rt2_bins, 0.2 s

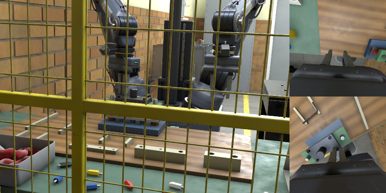R 367 -97 138, 0 0 -100, -45 -89 0, 8. L 414 239 165, 0 0 -100, 0 -100 0, 37. Base. Camera 1566 296 376, -95 -25 -20, -26 96 4

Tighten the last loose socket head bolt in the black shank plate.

0 128 128 128 128 128 45 255 128 128 128 128 128 128 170 128 128 128
